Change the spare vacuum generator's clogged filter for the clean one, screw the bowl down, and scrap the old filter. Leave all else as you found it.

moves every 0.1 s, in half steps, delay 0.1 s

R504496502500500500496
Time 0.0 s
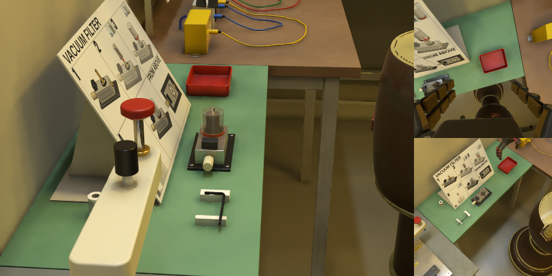C526 R505594610499600500532500595132e591468593

R502498496500496500500
R502502490500492500488
R503506478500486500500
R503508470500478500476
R504508460500472500500
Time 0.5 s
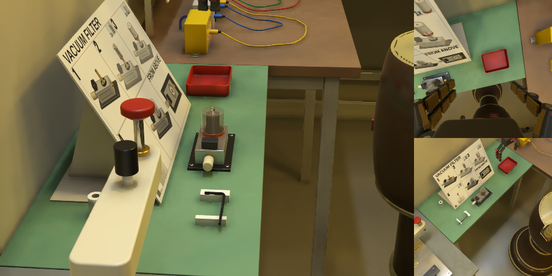C526 R505596606499600500523500597123e591468592

R504510452500466500474
R504514446498462502500
R503516442498460502479
R505516442498460500500
R505516442500460500480
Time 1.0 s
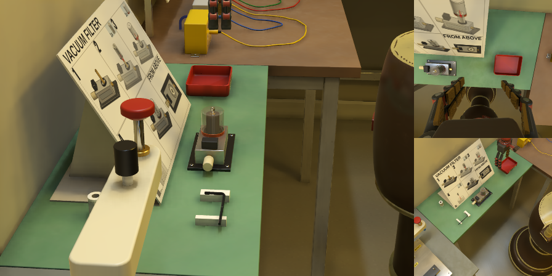C526 R505600593499600500491500600085e590469588

R505516444498460500500
R503514444498462500482
R503514444498462500500
R503516444498460502481
R503514444498460502500
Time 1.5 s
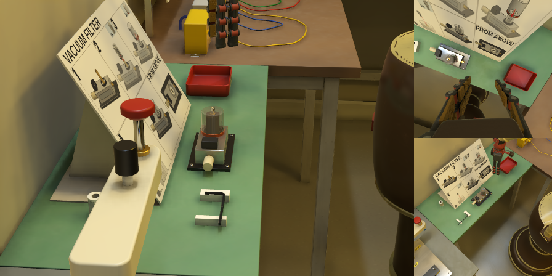C526 R506605578500600499458500591056e587471583

R504512446500460500481
R505512444500462500500
R505514442498462500480
R503516442498460500500
R503516444498460500487
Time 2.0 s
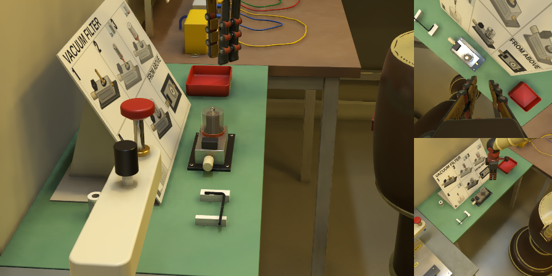C526 R506609564500600499430501571026e585472577

R504514450498464502500
R504510458498470502491
R505508468498476500500
R503506476498482500500
R503502486500488500500
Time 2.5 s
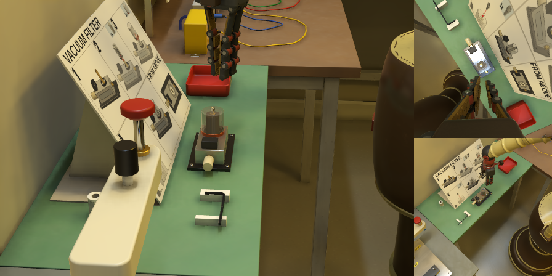C526 R506612554500600499414501552014e582474573

hold
hold
hold
hold
hold
hold
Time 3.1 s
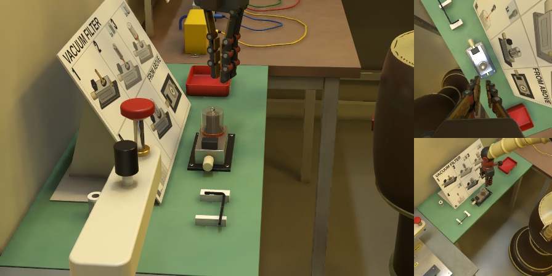C526 R506613553500600499413501549014e582474572

R504496502
R504494502
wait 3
R501502486500492500500
R499510468500484500500
R497518444500474500500
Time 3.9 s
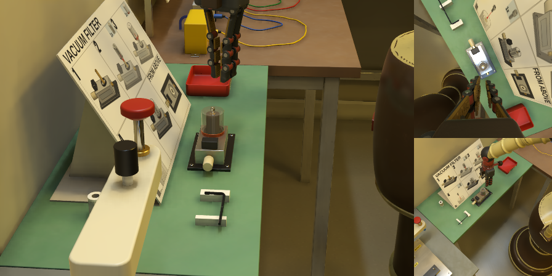C526 R506613552500600499412501547014e581475571

R495522430498468500500
R496524420498464500500
R496528422498464502500
R495540428500468502500
R497550440498474502500
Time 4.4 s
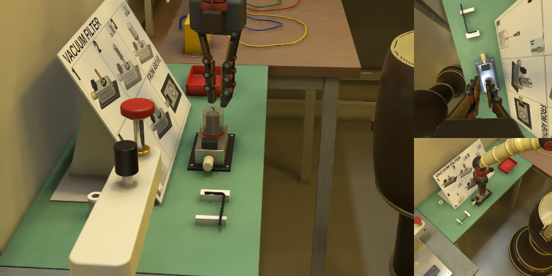C526 R504620534501600499402501520014e575481561

R498546454498482500500
R501534470498488500500
R501516484
hold
hold
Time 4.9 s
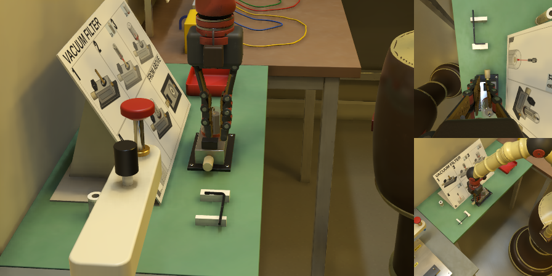C526 R503629524501600499400501508014e570486556

hold
hold
R504498496500500504500
R506498490500500508500
R511496482501500514500
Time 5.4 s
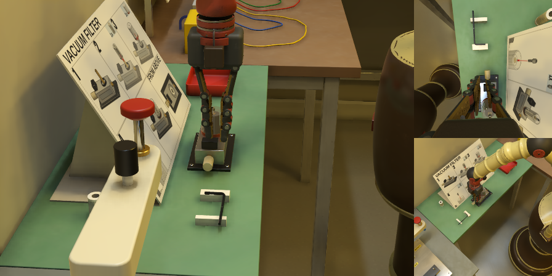C526 R503629524500600499400500508014e571486556

R511494474503500518500
R511494468503500522500
R514498463503500526500
R512498461501500528500
R514498459501498528500
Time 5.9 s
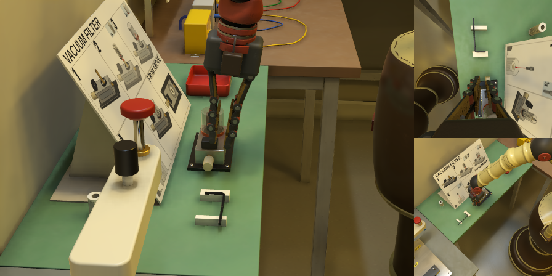C526 R505629516482598501402482508014e579484551

R514496459503498528500
R514496459503500528500
R514500459503500528500
R514506461501500528500
R514512461501500528500
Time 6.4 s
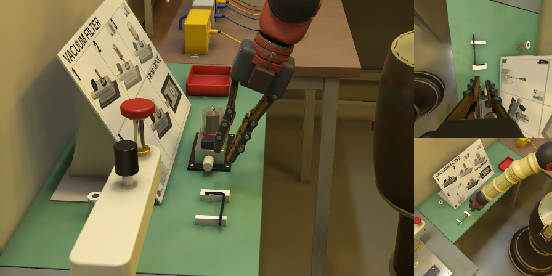C526 R508630506459591503409459507014e589488546

R512516461501500528500
R512520461503500530500
R512522459503500530500
R514520459501500530500
R514518459501500528500
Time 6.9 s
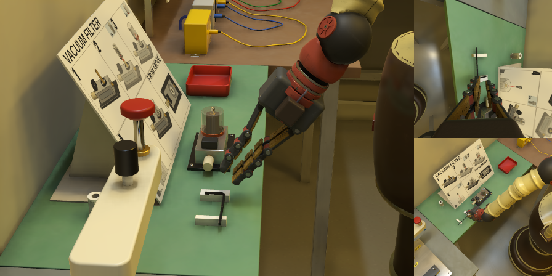C526 R511636495438579505422438506014e596501540

R514516467501500524500
R511514472501500520500
R509510480501500516500
R509506486499500512500
R506500494500498508500
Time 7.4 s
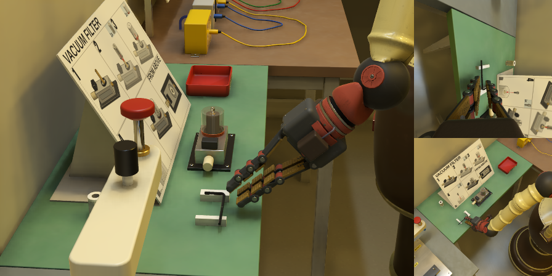C526 R513640487426566506434425505014e599510534

hold
R502496502
hold
hold
R500498500500502504500
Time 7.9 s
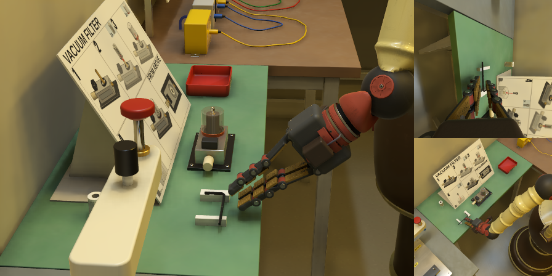C526 R514641487424565506435424505014e599511534

R500500502500502508503
R498504504501500512500
R496506504501500514500
R494506504503502516500
R496506502501502518494
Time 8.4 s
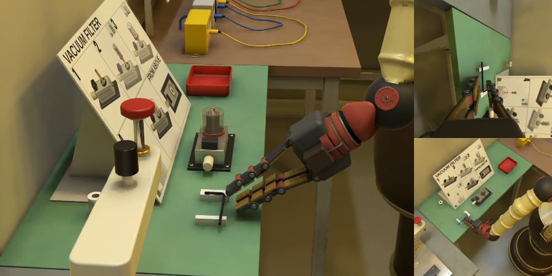C526 R512642487419558507442419505017e599516531

R498508504501500518500
R496506504501500518500
R498506504501500516505
R500504502501500512500
hold
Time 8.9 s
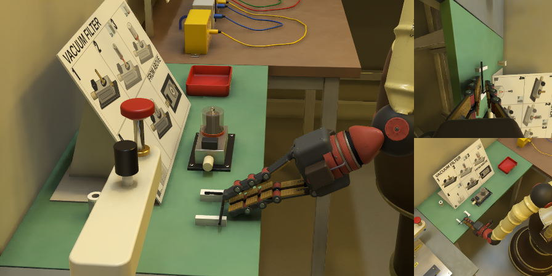C526 R511645488412546508454411504011e600524528

hold
hold
hold
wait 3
R498496502
R492498502
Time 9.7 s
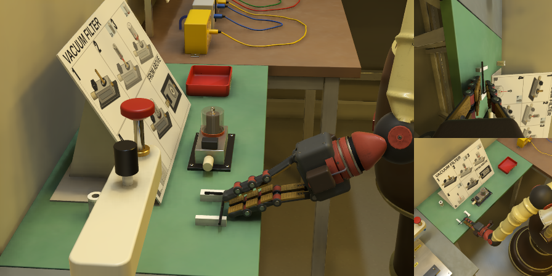C526 R511645488411545508455411503011e599525528

R490498504
R492498504
R492498504
R494498502
R496498502
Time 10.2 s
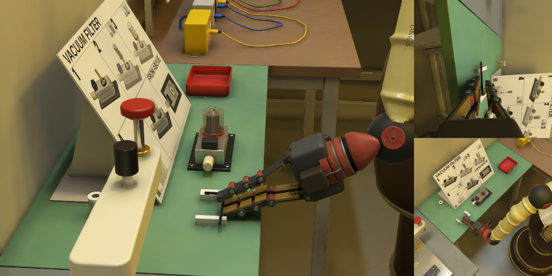C526 R508646488411545508455411503011e598525528

hold
hold
hold
R502496502500500502488
hold
R502496502500500500500
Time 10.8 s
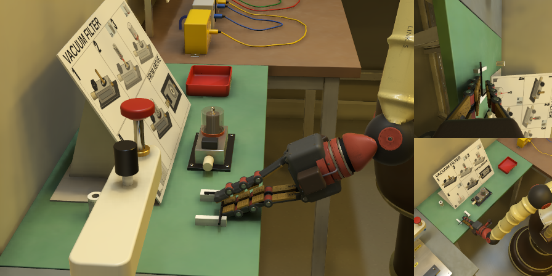C526 R508646488411544509456410503011e598526528

hold
hold
hold
hold
hold
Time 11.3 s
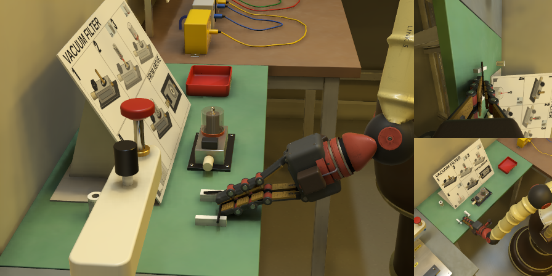C526 R507646488411545509455411503003e598526528

hold
hold
R504492500
R504488500
R506482500
R506478502
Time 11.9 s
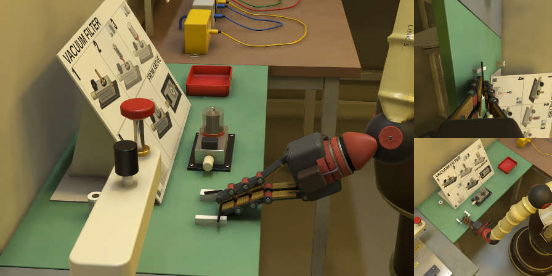C526 R508644488411544509456410503003e598524529

R506472502498502496500
R504466502496506492500
R502464504495512482500
R500466508495516474500
R498464508493520470500
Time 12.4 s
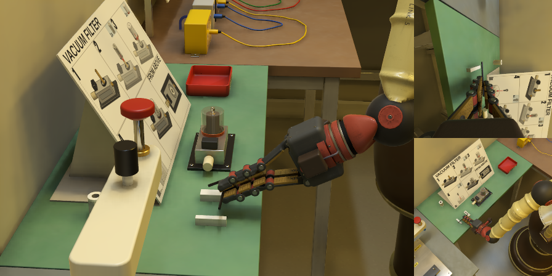C526 R508638489415552512449415508003e599515532

R500466508493520468500
R500466508493520468500
R500466510493520468500
R497468512491520468500
R495470514489520467500
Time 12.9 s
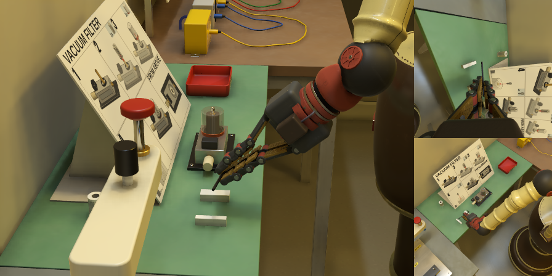C526 R508630491435573521430432523003e594503534

R491474518485520469500
R491478520483522471500
R491478524483522473500
R491476524483520473500
R489476524483520473500
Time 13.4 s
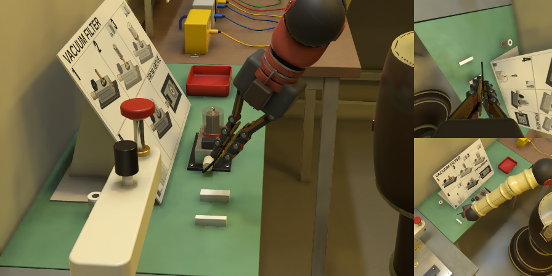C526 R505625495459589519422455543003e588495540

R489476524483522473500
R491476524483522473500
R491474522481520473500
R493476524483520473500
R491476524483520473500
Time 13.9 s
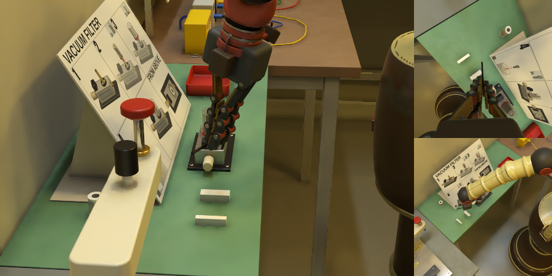C526 R502620500483598510424481562003e581492546

R491478526481522475500
R491480528479524477500
R492482534479526481500
R492482538479526485500
R492484538479526487500
